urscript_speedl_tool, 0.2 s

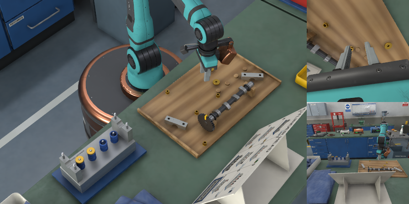R 162 1420 1327, -1 100 0, -26 0 97, 34. Camera 1533, -2 77 64, 100 2 0

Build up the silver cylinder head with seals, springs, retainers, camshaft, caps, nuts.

speedl(in_tool([-0.144, 0.074, 0.074, 0.00, 0.00, 0.00]), a=5)
rq_move(175)
